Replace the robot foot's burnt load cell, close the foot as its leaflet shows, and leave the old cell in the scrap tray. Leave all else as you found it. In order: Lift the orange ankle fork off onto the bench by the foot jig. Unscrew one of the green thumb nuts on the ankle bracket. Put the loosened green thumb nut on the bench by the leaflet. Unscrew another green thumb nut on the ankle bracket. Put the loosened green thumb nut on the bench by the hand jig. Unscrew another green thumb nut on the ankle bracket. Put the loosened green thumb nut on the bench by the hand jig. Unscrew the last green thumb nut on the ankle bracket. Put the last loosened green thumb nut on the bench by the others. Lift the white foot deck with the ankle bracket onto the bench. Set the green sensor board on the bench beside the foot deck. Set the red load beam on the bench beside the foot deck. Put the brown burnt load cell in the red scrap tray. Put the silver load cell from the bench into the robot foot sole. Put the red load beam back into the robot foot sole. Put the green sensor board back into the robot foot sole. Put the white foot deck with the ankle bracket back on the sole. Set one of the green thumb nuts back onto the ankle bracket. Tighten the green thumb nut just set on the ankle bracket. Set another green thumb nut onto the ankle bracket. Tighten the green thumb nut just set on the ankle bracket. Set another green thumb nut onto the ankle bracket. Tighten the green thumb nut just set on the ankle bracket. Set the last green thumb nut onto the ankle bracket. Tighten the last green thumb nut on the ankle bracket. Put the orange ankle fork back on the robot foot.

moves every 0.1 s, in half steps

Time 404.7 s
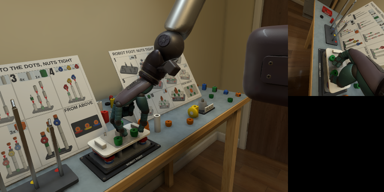C519 R491563369501600499405501470029t515525624i523568625m506569625r490540566l479539559e563439400

R508498518504366502500
R504494516500360502500
R502494508498354502500
R500498502496348500500
R500502500496348498500
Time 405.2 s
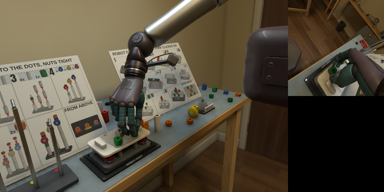C519 R492563371500600502472502404029t515525624i523568625m506569625r490540566l479539559e571466408

R500504498496358498500
R500506498498376498500e388526483
R500504496498414498500
hold
hold
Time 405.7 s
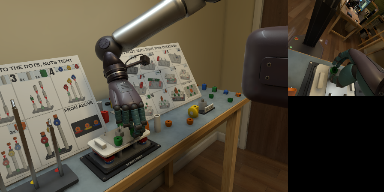C519 R491564371499600500547501412029t515525624i523568625m506569625r490540566l479539559e552472406

hold
R502500498
hold
Rt500504500i500495500m500496500
hold
